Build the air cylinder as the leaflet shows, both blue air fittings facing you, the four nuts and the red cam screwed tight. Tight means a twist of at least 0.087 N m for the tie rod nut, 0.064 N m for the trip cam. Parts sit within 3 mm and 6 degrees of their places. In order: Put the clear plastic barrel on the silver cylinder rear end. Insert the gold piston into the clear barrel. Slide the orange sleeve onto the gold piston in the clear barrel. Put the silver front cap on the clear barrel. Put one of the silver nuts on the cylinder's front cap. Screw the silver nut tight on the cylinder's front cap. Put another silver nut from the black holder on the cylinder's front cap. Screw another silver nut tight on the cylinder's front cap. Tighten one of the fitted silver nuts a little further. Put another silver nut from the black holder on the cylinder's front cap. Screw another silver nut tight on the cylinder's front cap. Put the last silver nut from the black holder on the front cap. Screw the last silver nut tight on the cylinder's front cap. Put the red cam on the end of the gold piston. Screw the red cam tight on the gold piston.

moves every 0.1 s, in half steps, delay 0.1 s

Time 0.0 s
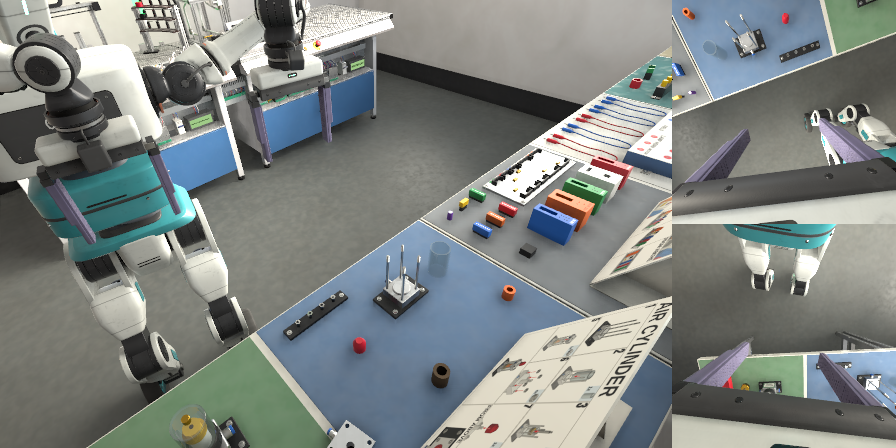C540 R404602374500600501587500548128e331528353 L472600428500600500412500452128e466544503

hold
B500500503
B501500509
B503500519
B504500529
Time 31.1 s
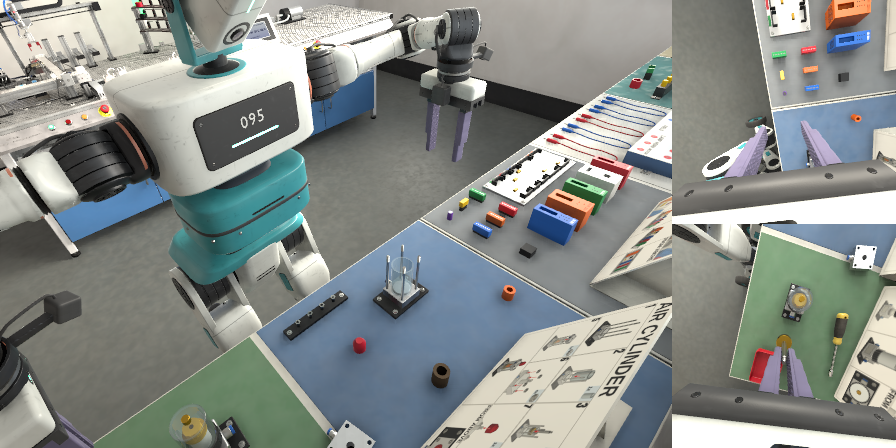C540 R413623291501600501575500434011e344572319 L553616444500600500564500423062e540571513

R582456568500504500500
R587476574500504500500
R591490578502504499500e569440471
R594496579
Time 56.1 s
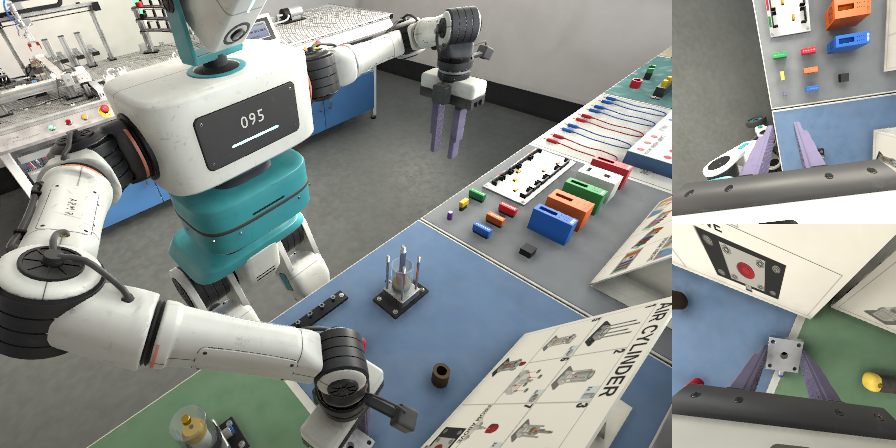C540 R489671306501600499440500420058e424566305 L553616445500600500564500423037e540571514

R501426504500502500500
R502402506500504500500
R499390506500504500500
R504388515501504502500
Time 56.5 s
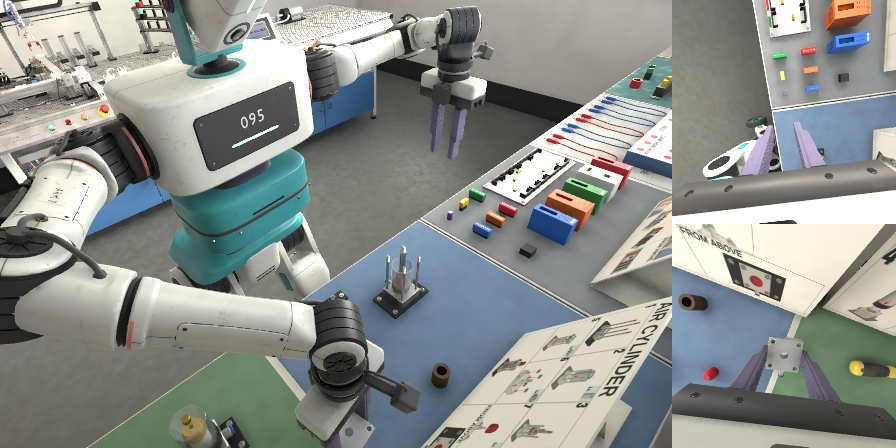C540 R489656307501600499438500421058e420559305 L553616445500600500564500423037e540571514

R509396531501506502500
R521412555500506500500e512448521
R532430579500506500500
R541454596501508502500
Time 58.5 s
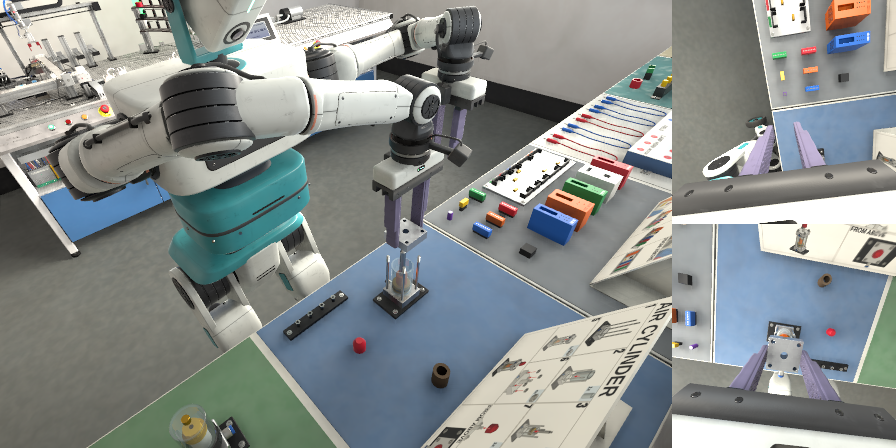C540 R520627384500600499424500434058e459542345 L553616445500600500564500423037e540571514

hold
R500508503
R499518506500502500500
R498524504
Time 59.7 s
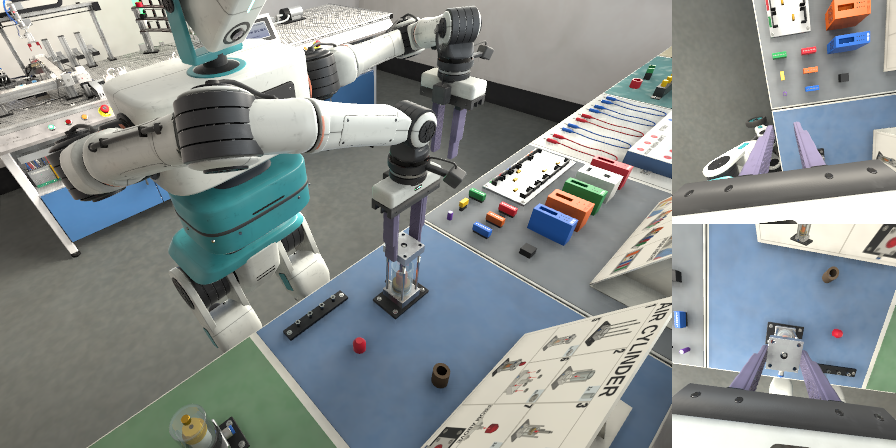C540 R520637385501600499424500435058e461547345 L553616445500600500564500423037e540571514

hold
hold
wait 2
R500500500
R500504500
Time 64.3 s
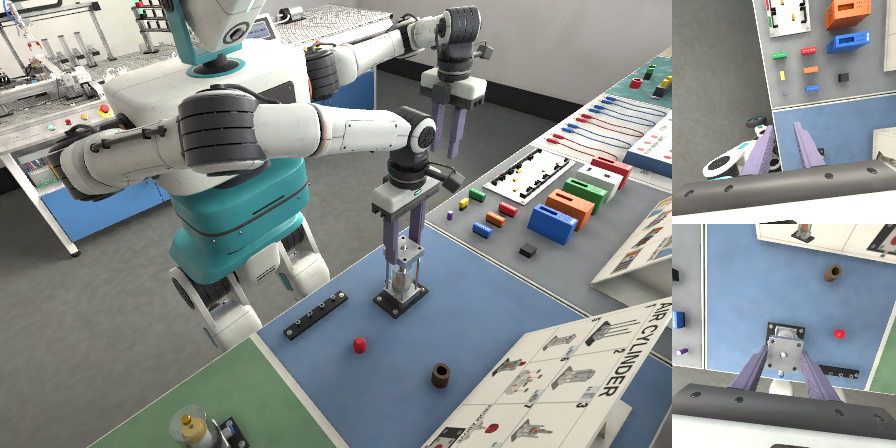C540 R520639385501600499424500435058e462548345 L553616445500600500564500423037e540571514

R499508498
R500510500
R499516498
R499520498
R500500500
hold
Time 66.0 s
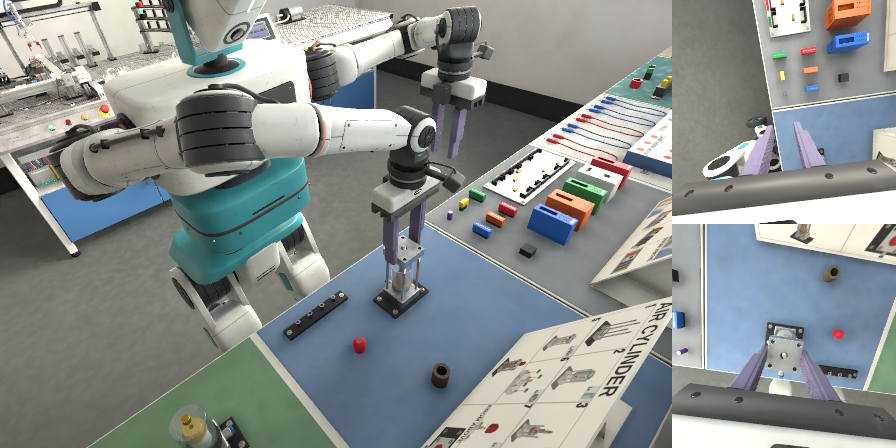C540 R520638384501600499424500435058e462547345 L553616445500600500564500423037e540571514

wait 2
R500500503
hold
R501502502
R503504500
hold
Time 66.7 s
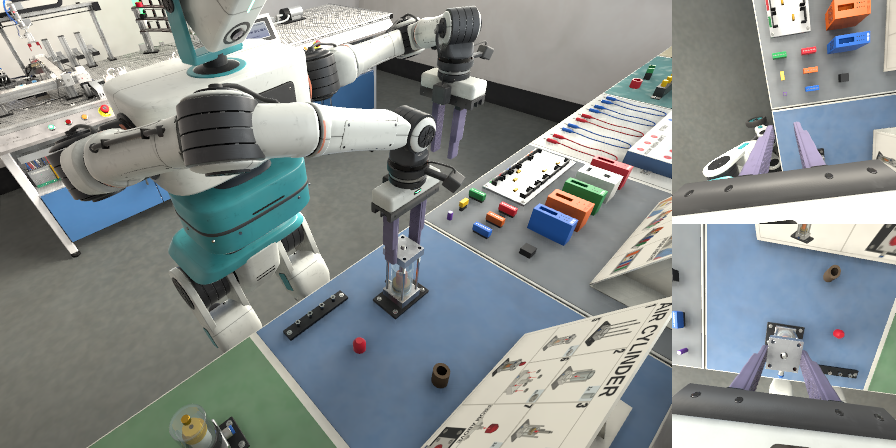C540 R520639385501600499424500435058e462548345 L553616445500600500564500423037e540571514

R501502502
R498500501
R497500500
R498500497
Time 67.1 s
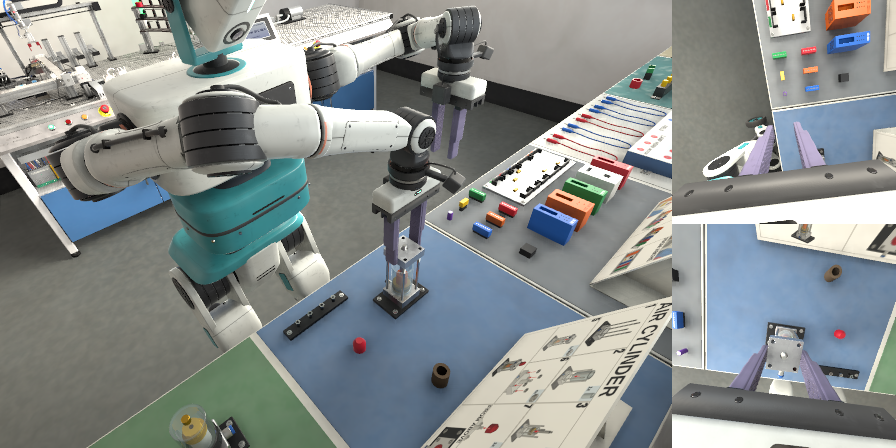C540 R520639385501600499424500435058e462548345 L553616445500600500564500423037e540571514

R500500497
R503502500
R504502502
R501502502
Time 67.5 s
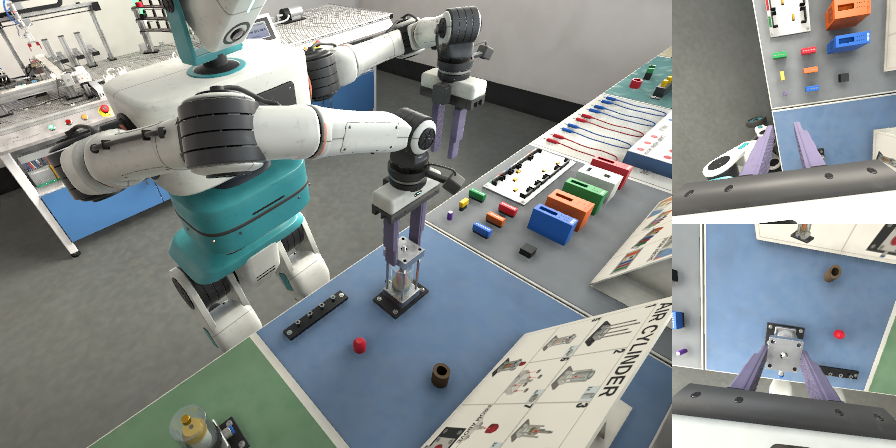C540 R520640385500600499424500435058e462548345 L553616444500600500564500423037e540571514

R500506500
R500510500
R501510502
R501510502
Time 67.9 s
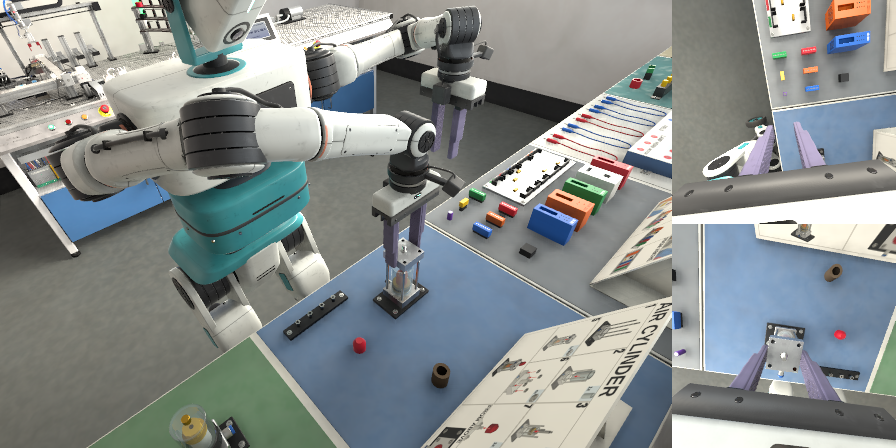C540 R520641385501600499424500435058e462549345 L553616445500600500564500423037e540571514

R501510502
R500510500
R500510500
R500510500
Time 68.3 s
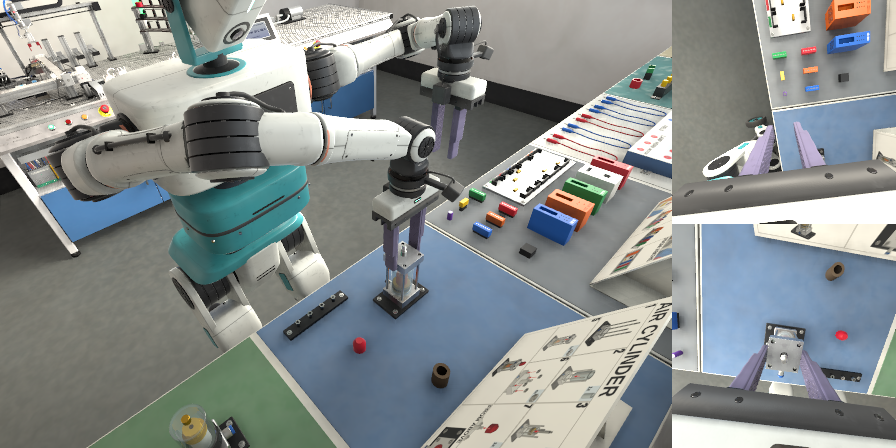C540 R520643385501600499424500435058e463550345 L553616445500600500564500423037e540571514

R500510500
R501508502
R501506502
hold
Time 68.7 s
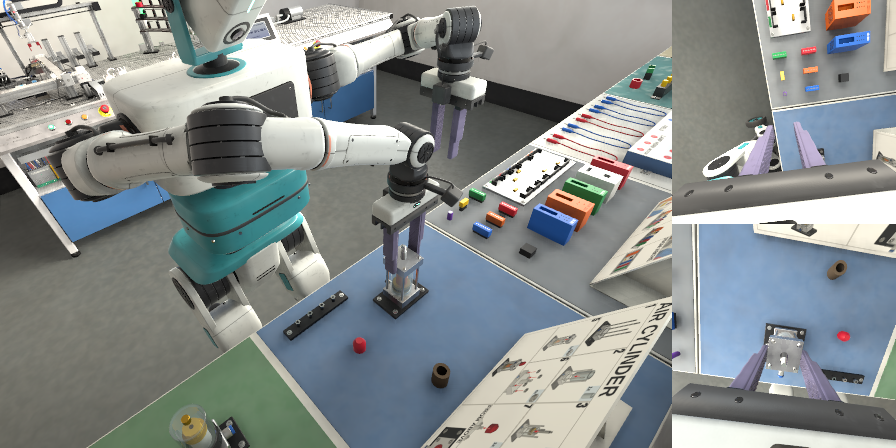C540 R520646385501600499424500435058e463551345 L553616445500600500564500423037e540571514

R501502502500500500500
hold
hold
R500500500
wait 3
R500500500500500500514 L500500500500500500482
hold
hold
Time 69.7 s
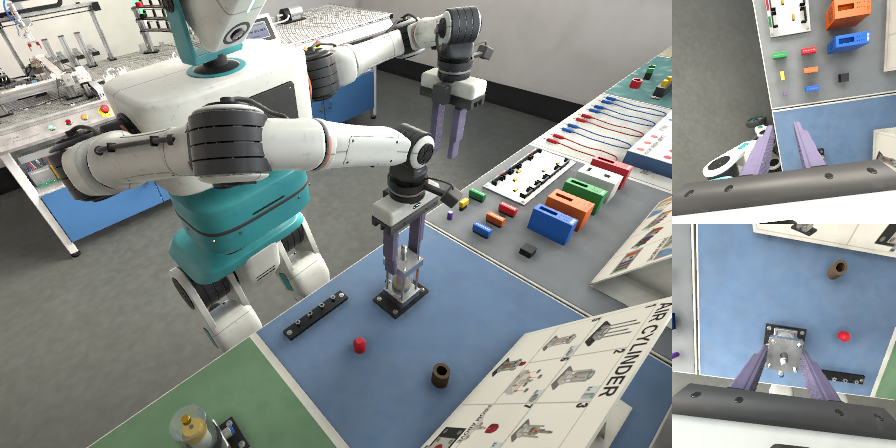C540 R520646385501600499424500435058e463551345 L553616445500600500564500423037e540571514

hold
hold
hold
R500494500 L495500497
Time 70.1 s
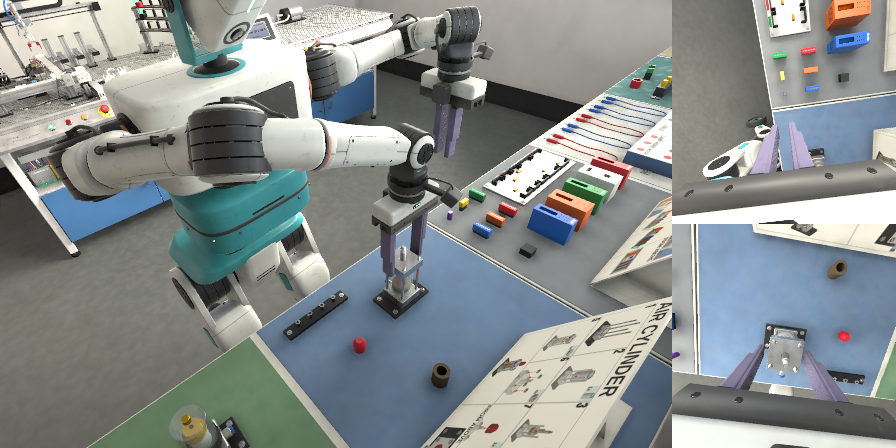C540 R520646385501600499424500435072e463551345 L553616445500600500564500423019e540571514

R500478503 L484500487500496500500
R500456503 L468500472500492500500
R498430501 L444500452500488500500
R488426494 L425500435500484500500
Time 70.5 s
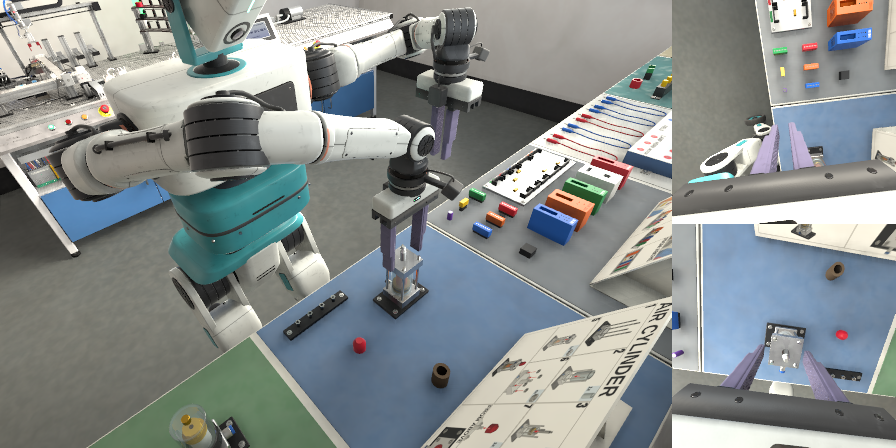C540 R520641385501600499424500435072e462549345 L549616441500600500566500425019e542571511

R464446477 L416502427500482500500
R439470456 L412502422498480501500
R420482438 L411498417498480501500e545466387
R405488430 L411496415498480501500
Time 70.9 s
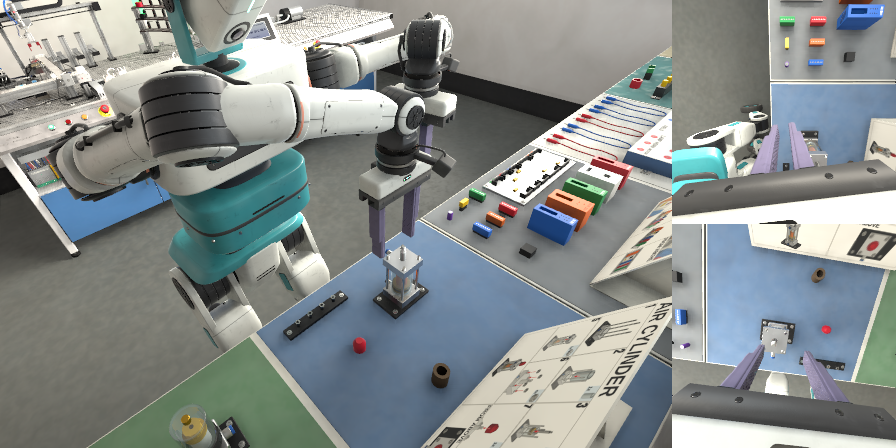C540 R513629380501600499424500435072e454540338 L531616426501600500576500435019e552567494

R400488426 L410498413498478501500
R400486426 L407504413500478503500
R397486429 L407506416498480501500
R395488430 L407510418498480501500e479470361
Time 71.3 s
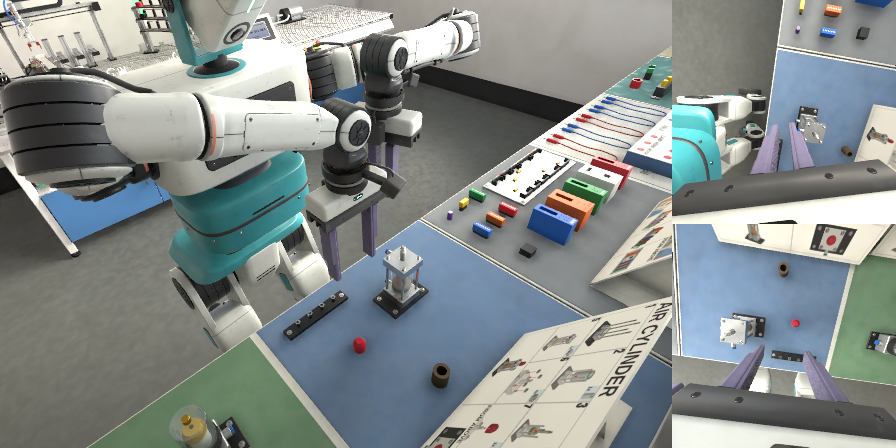C540 R492626364502600499424501435072e434534322 L511616408500600501585500448019e558559462

R396490427 L411524420498480501500e468482370
R394490426e372504461 L419546427498482501500e462500385
R391488428e362512472 L434572440498486501500
R390484429 L452594456496490501500
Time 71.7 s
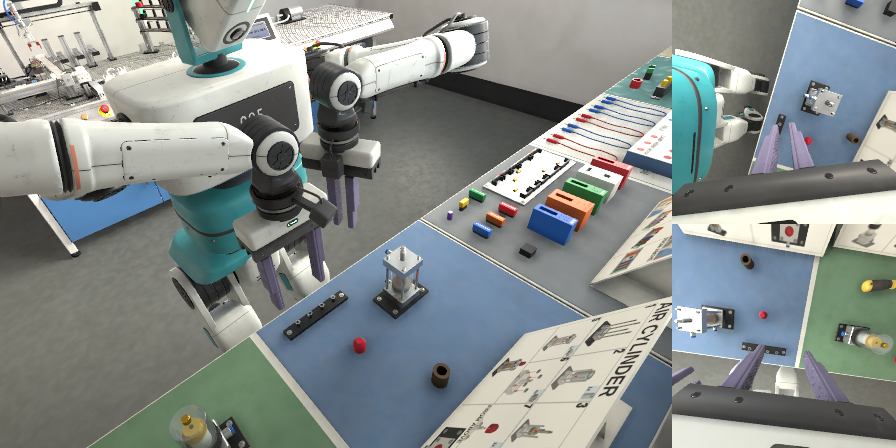C540 R469623348502600499424501435072e407534311 L491622391501600501592500460019e551555432

R391486428 L473614473496494501500
R396488427 L489620486498496501500
R401486431 L498614494
R415486442 L500598497
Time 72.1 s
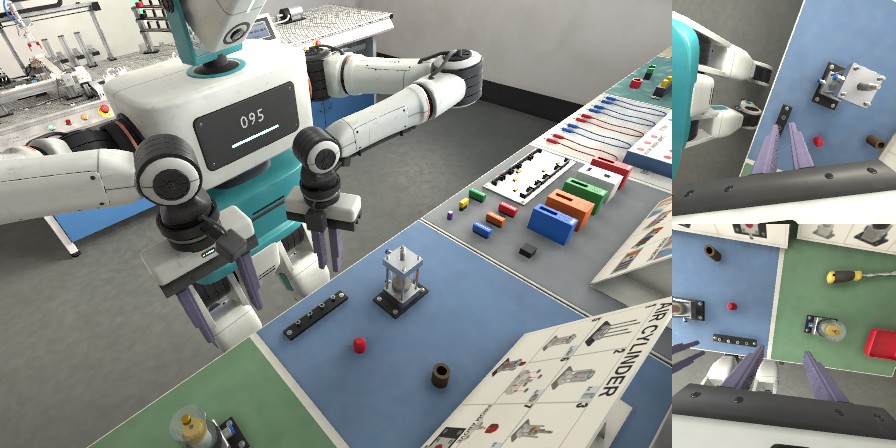C540 R446620333502600500424501435072e375544309 L484645385500600501594500466019e547567421

R440492461 L500568500
R466496476 L501538502
R484498487
R493498495 L502502499
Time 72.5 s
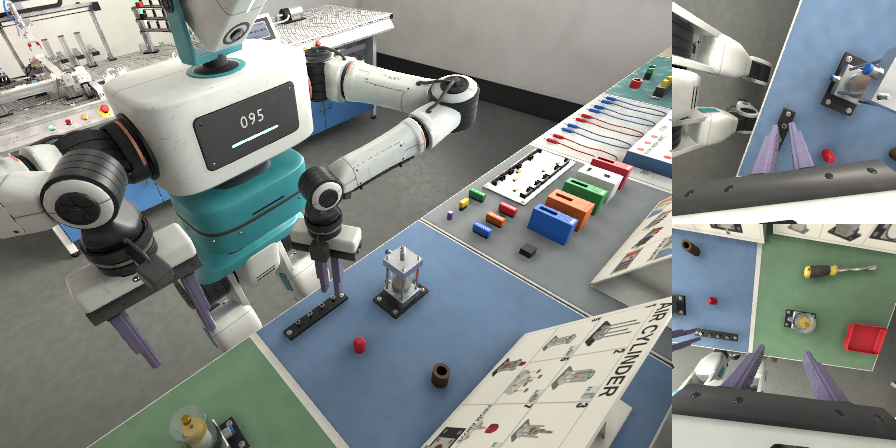C540 R432618324502600499424501435072e358555312 L484661384500600501594500466019e546577419

Re501492502
L500500500
hold
hold
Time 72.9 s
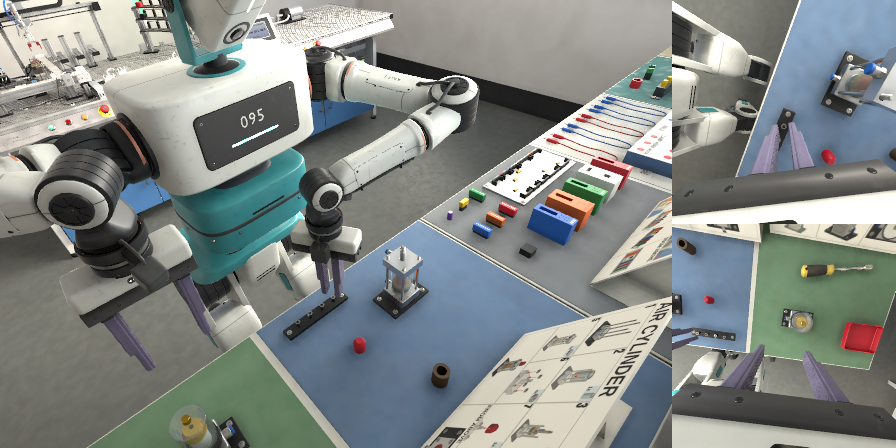C540 R431617323501600499424500435072e358554312 L484661384500600500594500466019e546577419

L500506500
L500512500
L498516501
L500518503
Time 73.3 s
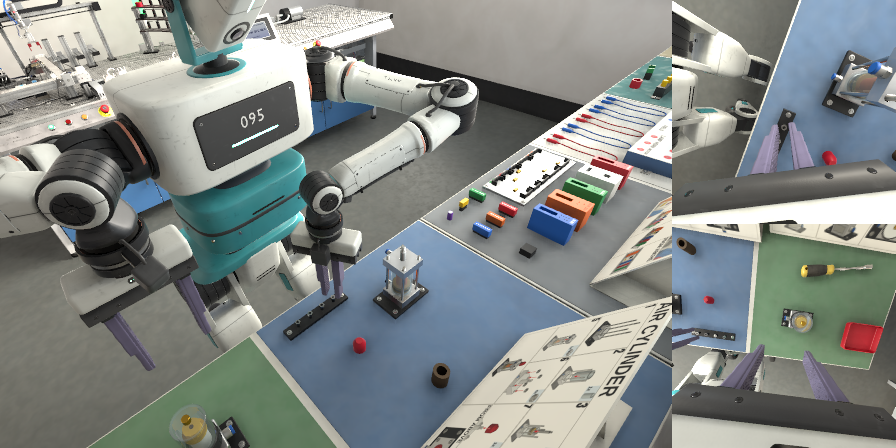C540 R431617323501600499424500435072e358554312 L484663384500600500594500466019e546578419

L501518502
L500514500
L500508500
hold
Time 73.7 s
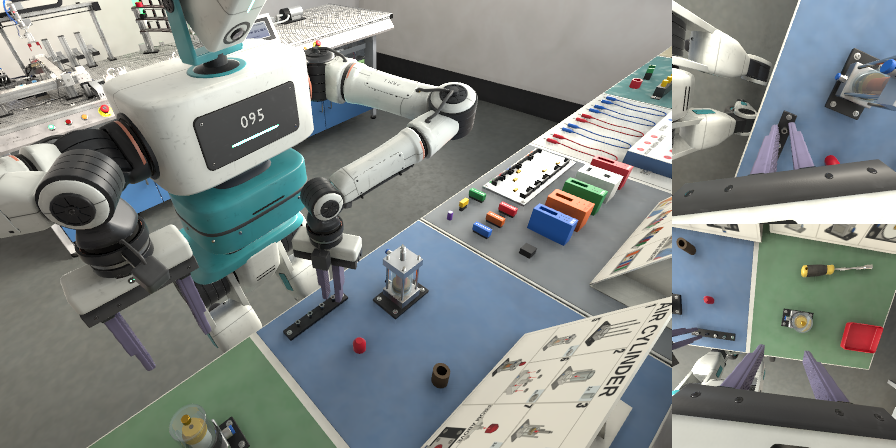C540 R431617323501600499424500435072e358554312 L484667385500600500594500466019e546580419

hold
hold
hold
L500500500500500500481
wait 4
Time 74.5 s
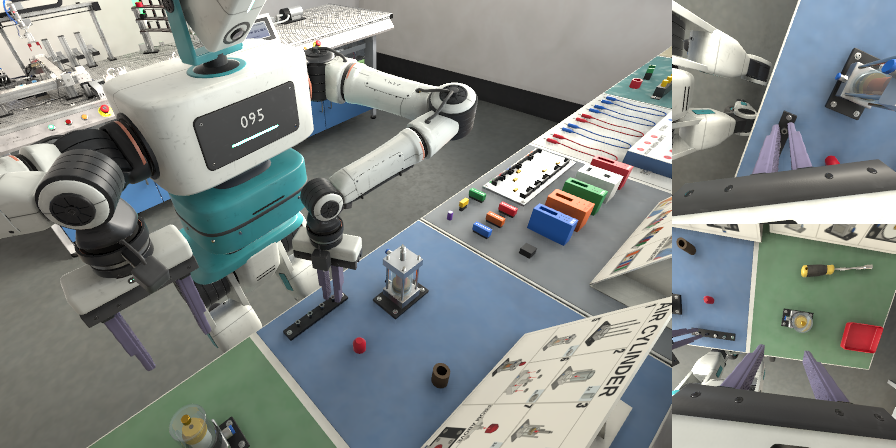C540 R431617323501600499424500435072e358554312 L484667385500600500594500466010e546580419

hold
L500494500
L500484500
L502474499500496500500
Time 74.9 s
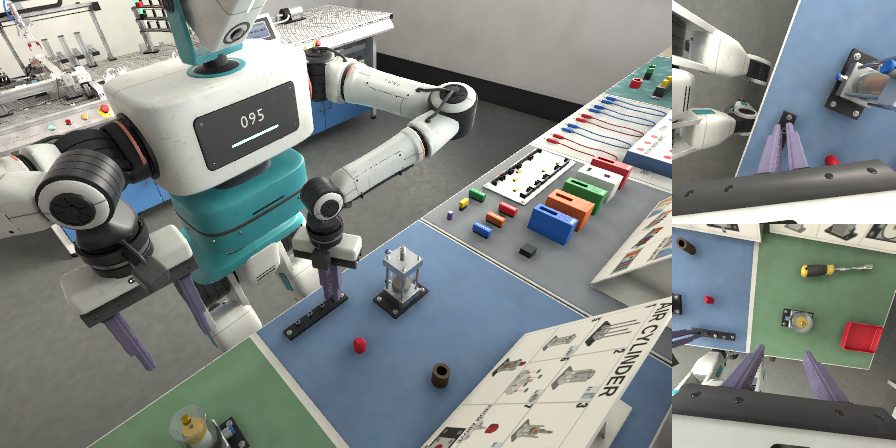C540 R431617323501600499424500435072e358554312 L484666385500600500594500466010e546580419

L500468497500490500500
L500458500500478500500e504470502
L501444502500464500500e502466503
L501424502500448500500e503460507
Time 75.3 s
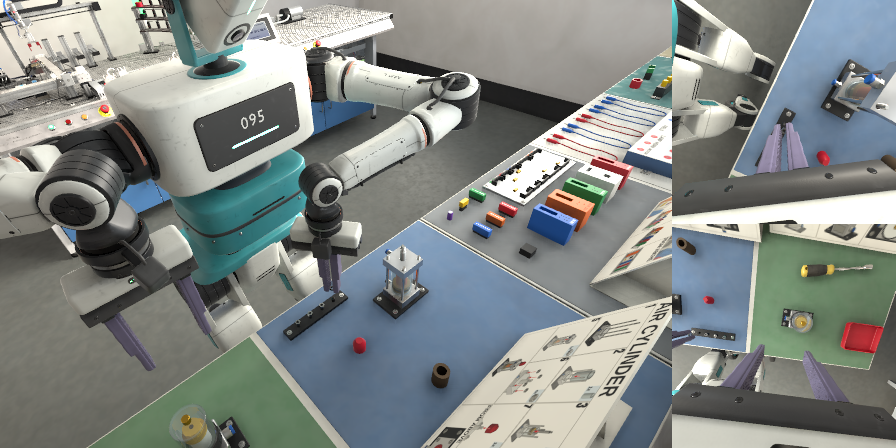C540 R431618323501600499424500435072e358554312 L484657385500600500598500478010e547575420

L501404502500436500500
L506398501502426499500
L516402498503418500500
L530426499501412502500
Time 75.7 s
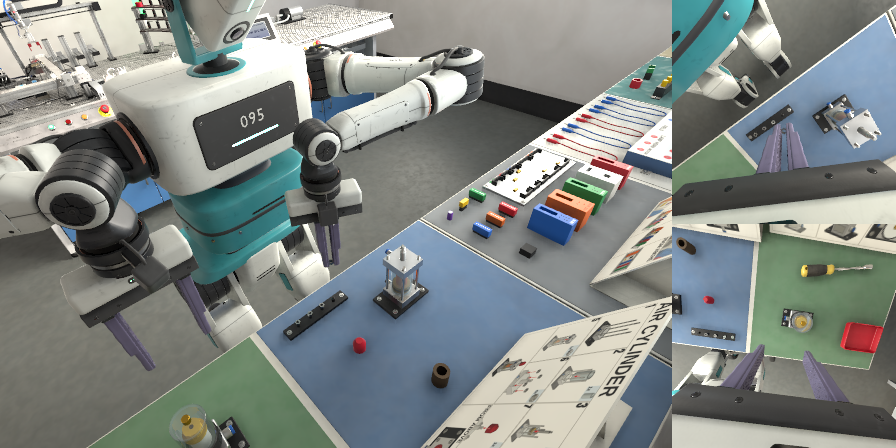C540 R431617323501600499424500435072e358554312 L484637384500600500596500529010e548565422

L544458503500410500500
L556482506502408499500
L562496507500408500500e520486553
L563502506500410500500
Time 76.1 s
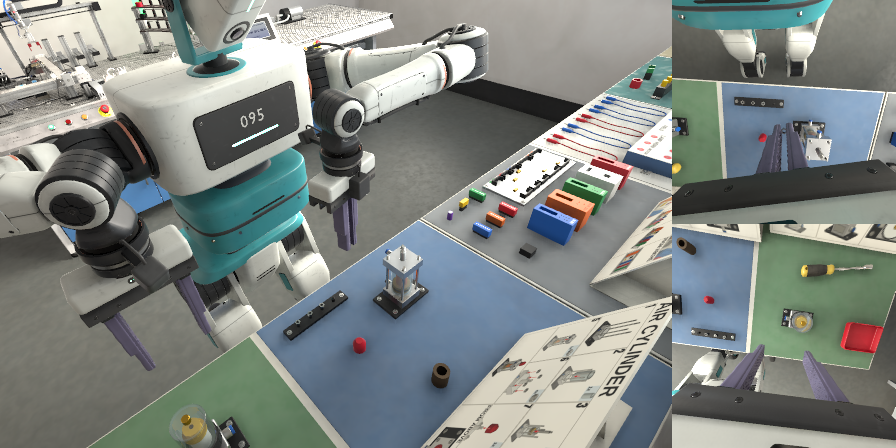C540 R431617323501600499424500435072e358554312 L493628384500600500555500584010e551558431

L561500505502410499500
L555500505502416499500
L548500505500428500500
L537504504499444498500
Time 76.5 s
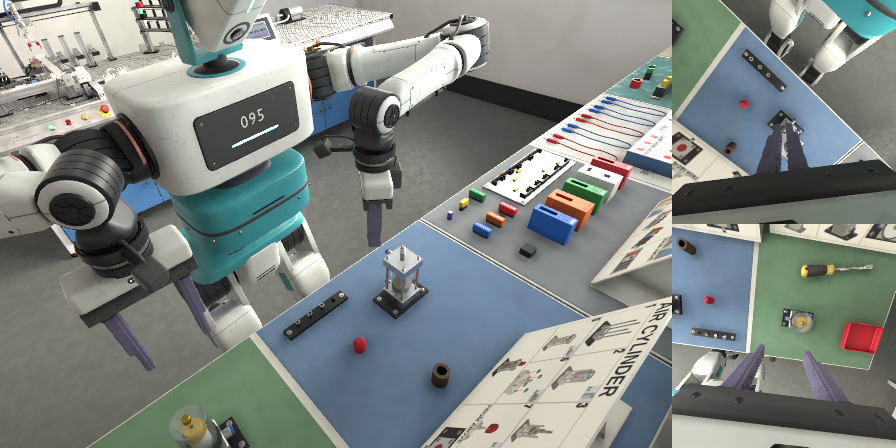C540 R431617323501600499424500435072e358554312 L506628384500600500492500600010e555557442

L525514503500460497500
L517524502502476499500
L508530501500488500500
L503526500
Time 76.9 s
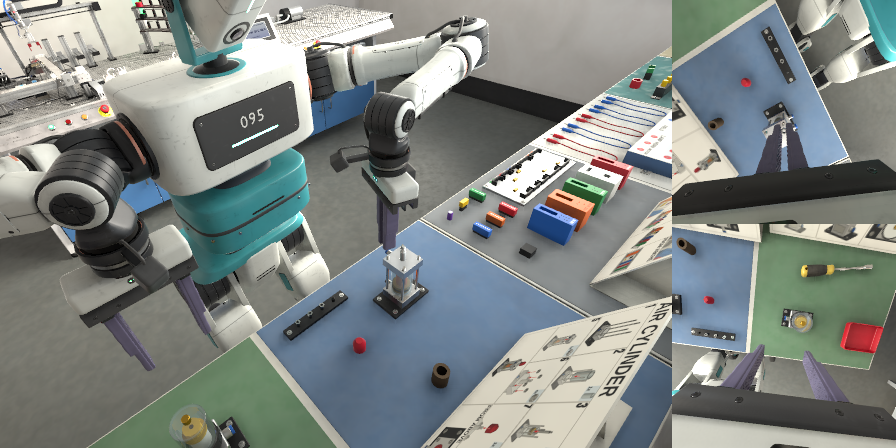C540 R431617323501600499424500435072e358554312 L512632384500600500466500594010e556559446

hold
L499502498
hold
L500500500
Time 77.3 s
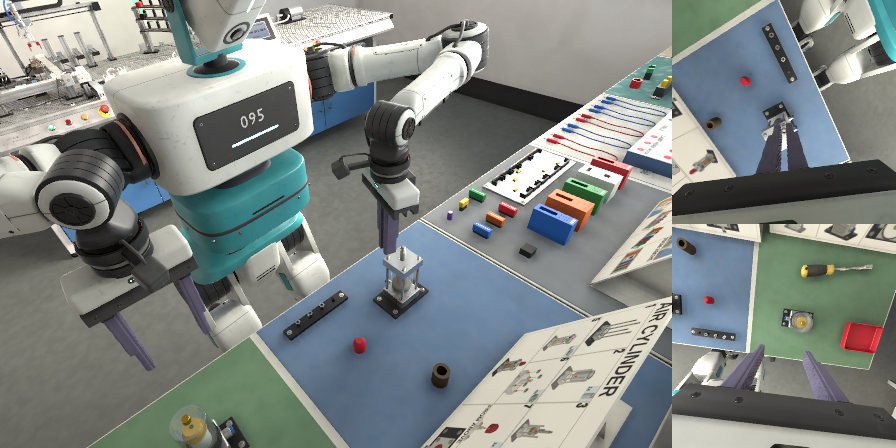C540 R431617323501600499424500435072e358554312 L512634384500600500465500594010e557560446

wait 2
L500502500
L500504500500494500500
L502508499500488500500
L502512499500486500500
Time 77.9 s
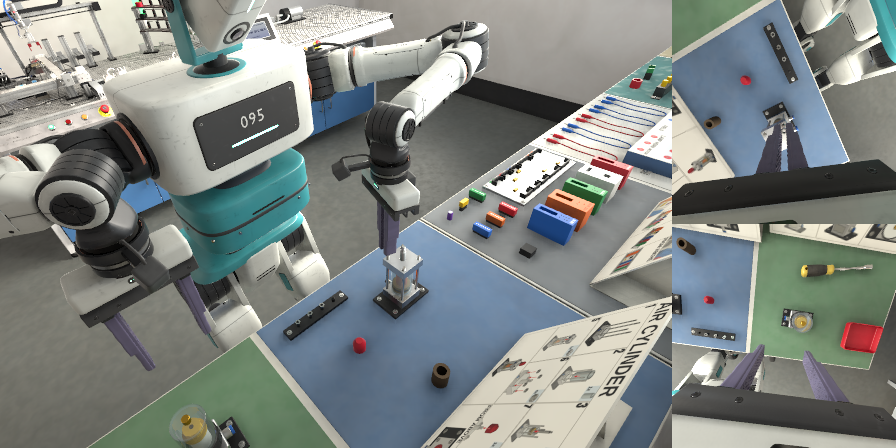C540 R431617323501600499424500435072e358554312 L512635384500600500464500593010e557561446

L502512499500486500500
L500510500500488500500
L500508500500488500500
L499508498500486500500
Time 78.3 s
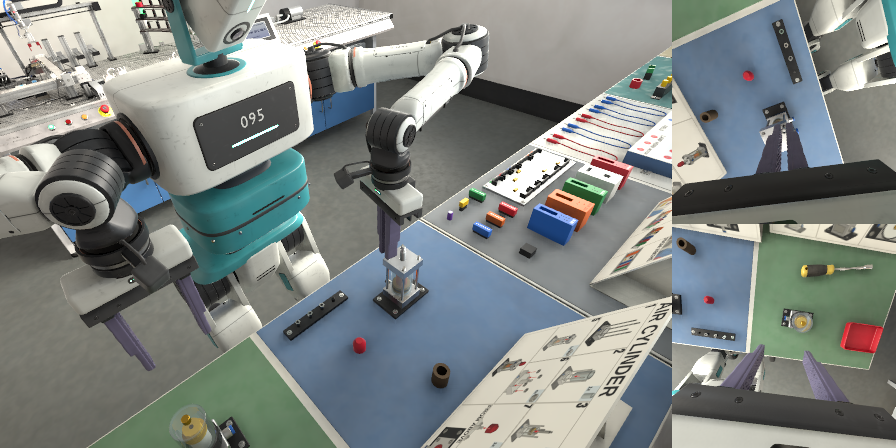C540 R431617323501600499424500435072e358554312 L512637384500600500453500588010e557562446

L500506497500486500500
L502504499
L500502500
L500502500
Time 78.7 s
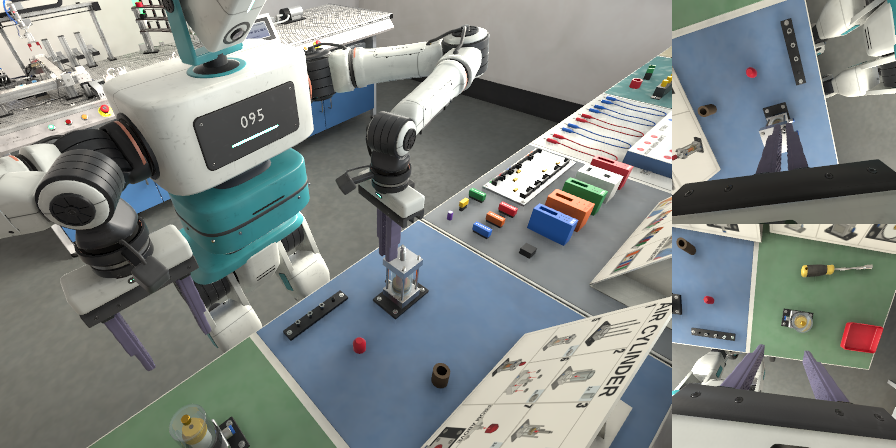C540 R431617323501600499424500435072e358554312 L512639383500600500447500585010e557562445

L499502498
L499502498
L502502499
L503502500
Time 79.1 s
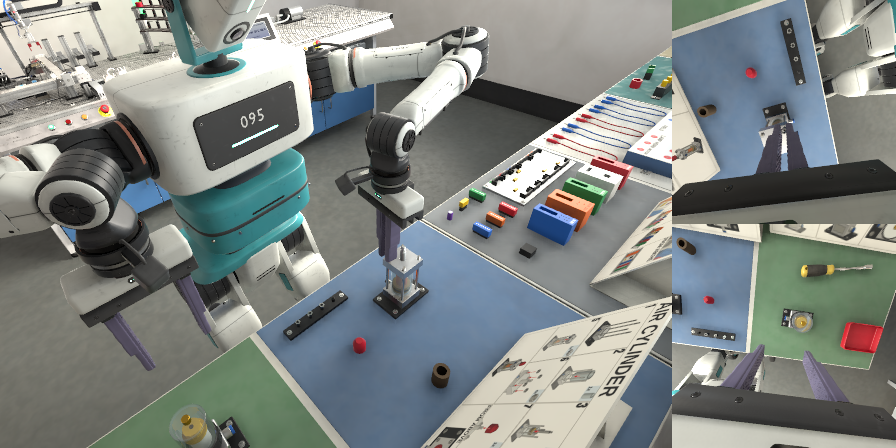C540 R431617323501600499424500435072e358554312 L512639383500600500447500585010e557562445

L501504502
hold
L499504498
hold
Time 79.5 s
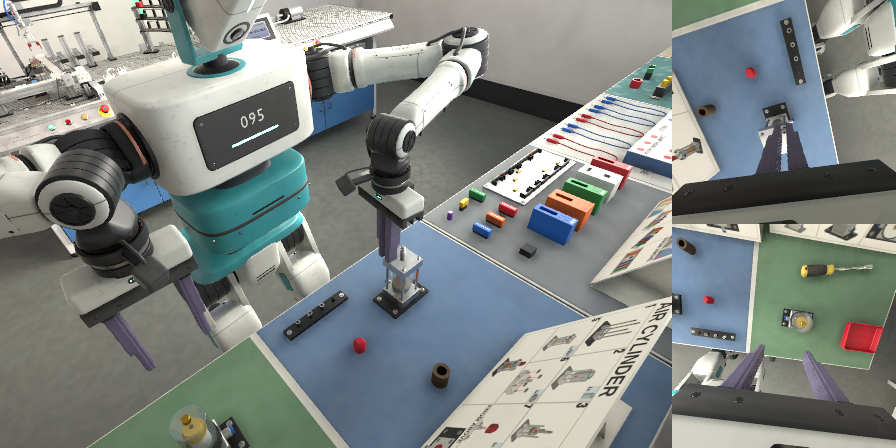C540 R431617323501600499424500435072e358554312 L512639383500600500447500585009e557563445

L502502499
L502504499e499496498
L500506497e500496500
hold
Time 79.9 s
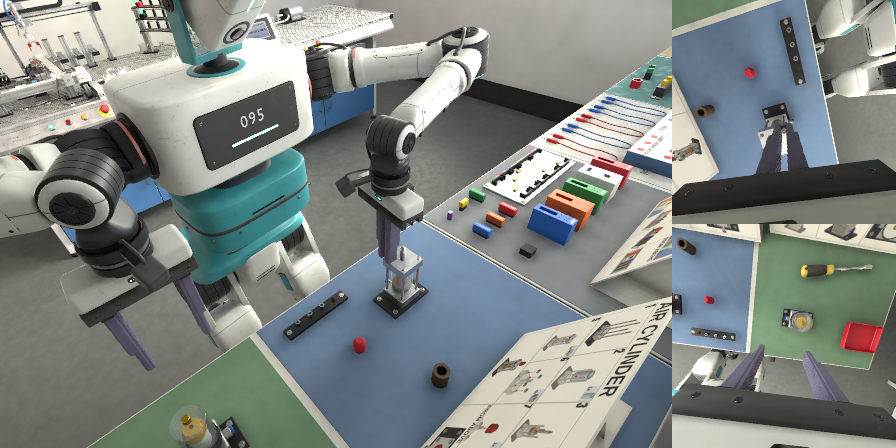C540 R431617323501600499424500435072e358554312 L512640383500600501447500585010e557563445

L500506497
R502500499
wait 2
L500506497498548501500
L499504498498596501500
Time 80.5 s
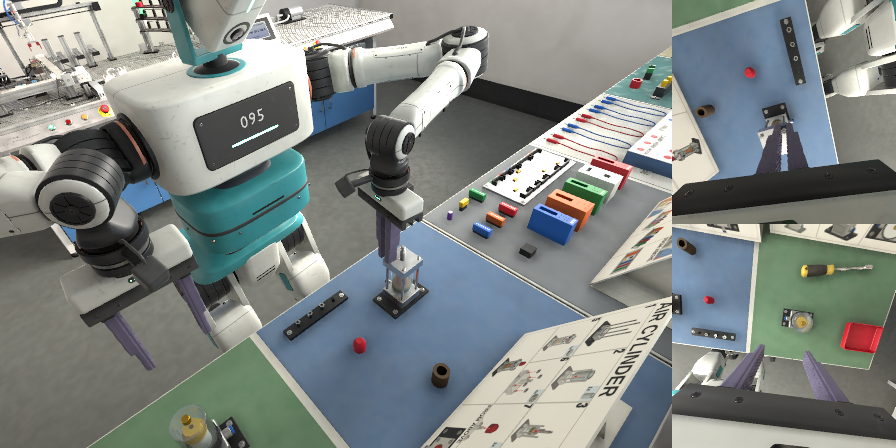C540 R431617324501600499424500435072e358554312 L512640383500600501447500585009e557562445

L500506500498614501500
L502506499500616500500e502502503
L502506499500616500500
L502506499500614500500
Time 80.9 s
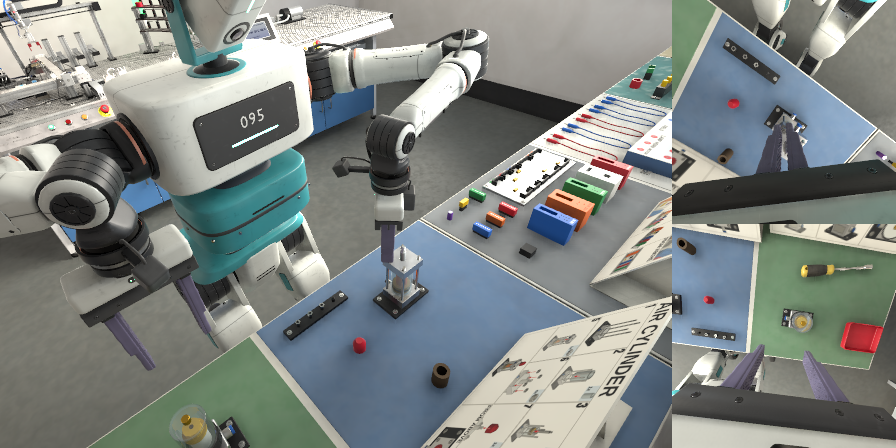C540 R431617323501600499424500435072e358554312 L511640385500600500523500597009e557563445

L502506499498614501500
L502506499498616501500e501502504
L502506499500616500500
L502506499500616500500
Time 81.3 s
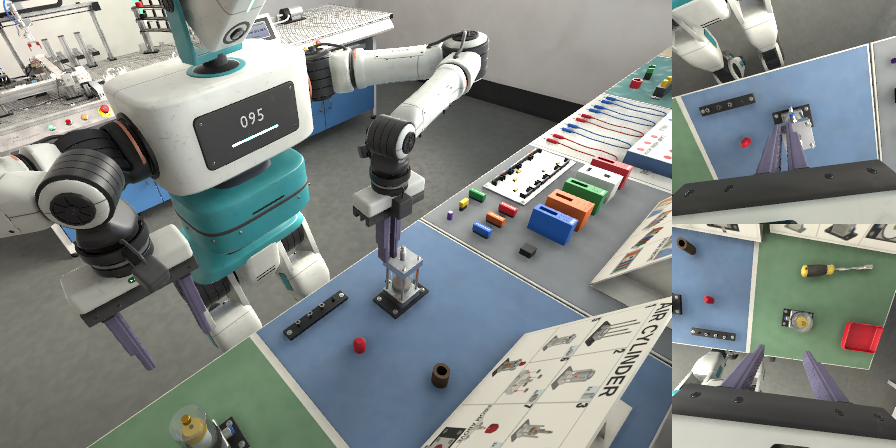C540 R431617324501600499424500435072e358554312 L512640387500600500589500546009e557564446

L502506499498616501500
L502506499498616501500
L502506499500616500500e500502500
L502506499500616500500
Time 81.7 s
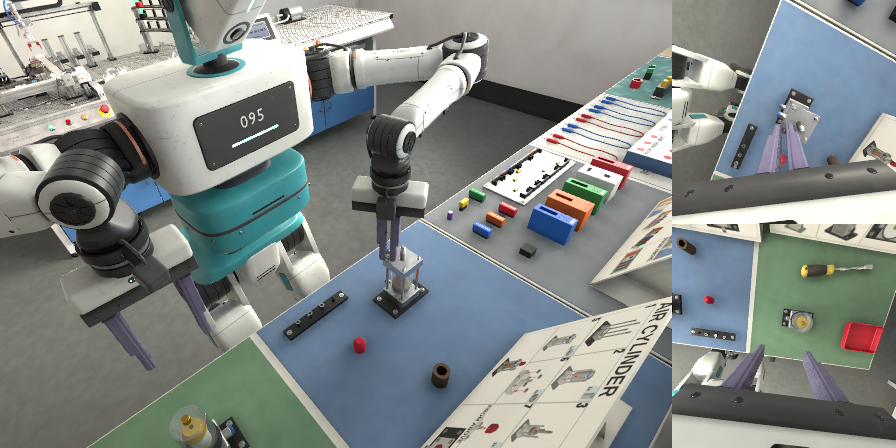C540 R431617324501600499424500435072e358554312 L514640387500600500592500461009e557566446

L502506499500616500500
L502506499500614500500
L502506499500614500500e500502500
L502506499500616500500
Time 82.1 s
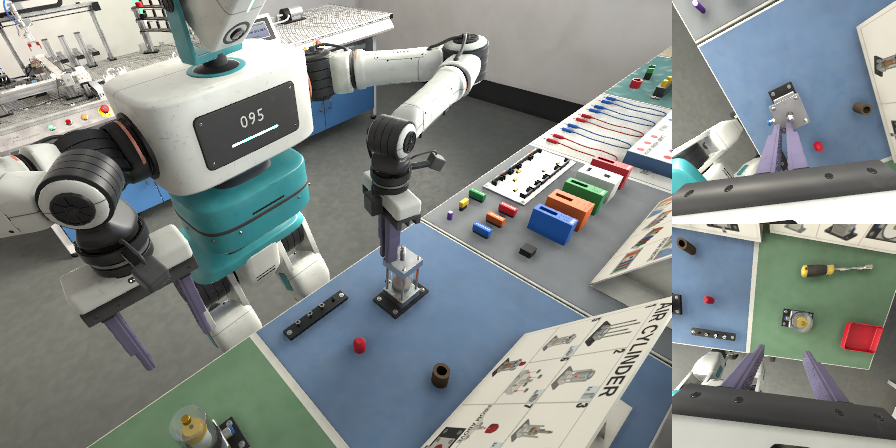C540 R431617323501600499424500435072e358554312 L516640386500600500529500404009e557566446

L500506497500616500500
L500508497500616500500
L499508498500616500500e498504494
L499506498500614500500e498502494
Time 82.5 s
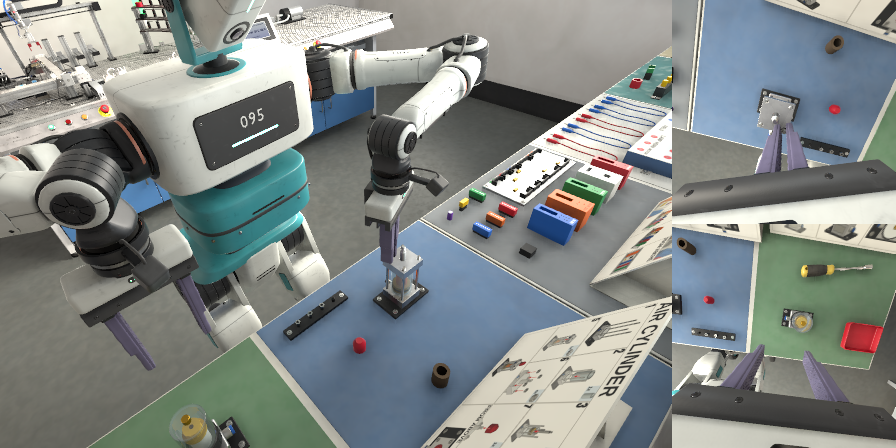C540 R431617324501600499424500435072e358554312 L516640384500600500445500416009e557567446

L500506500500614500500
L500506500500616500500
L500506500500616500500
L500506500500608500500e500498500
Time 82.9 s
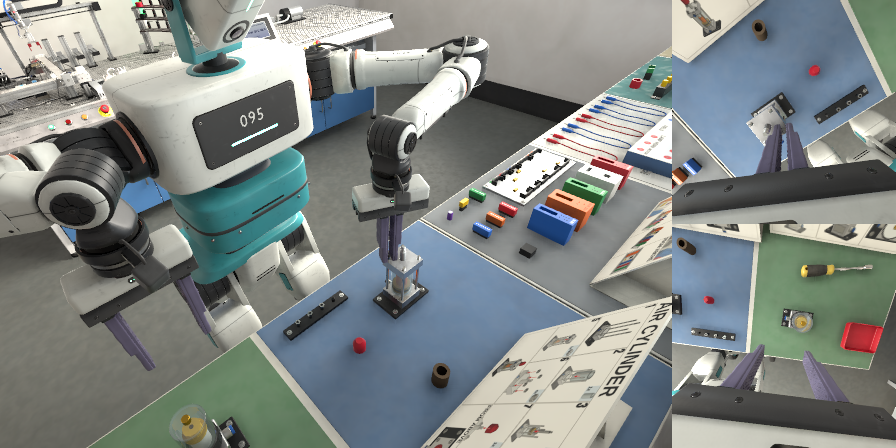C540 R431617323501600499424500435072e358554312 L515640383500600500403500477009e557567446

L500506500500568500500
hold
hold
hold
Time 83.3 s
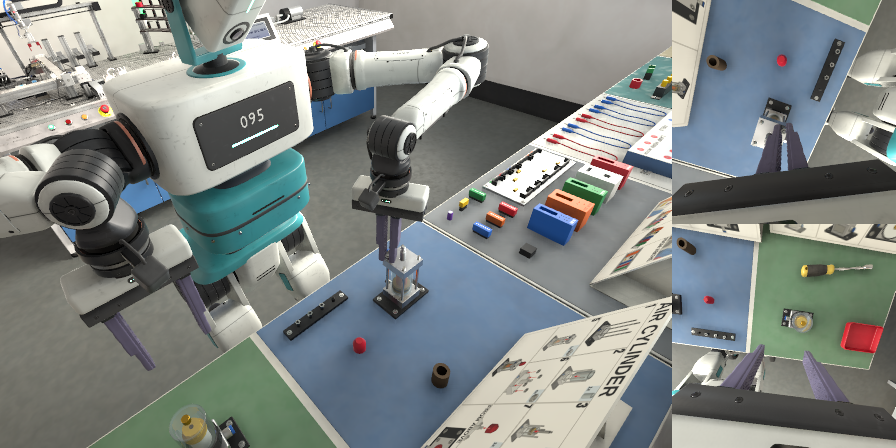C540 R431617323501600499424500435072e358554312 L513640383500600500408500538009e557567446

L500500500
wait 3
L500500500500500500515
L500500500500500500507
hold
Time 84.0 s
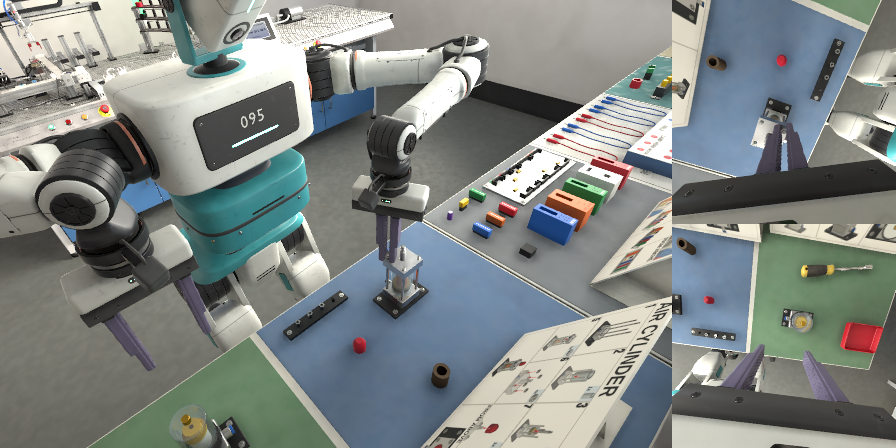C540 R431617323501600499424500435072e358554312 L513640383500600500408500538009e557567446

hold
hold
hold
hold
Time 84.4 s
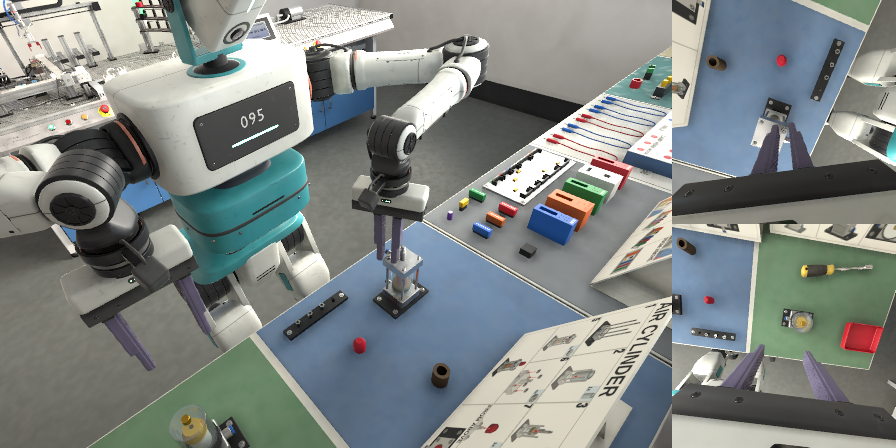C540 R431617323501600499424500435072e358554312 L513640383500600500408500538016e557567446

hold
L500502500500484500500
L502504499500442500500
L502504499500406500500
L501502502500394500500
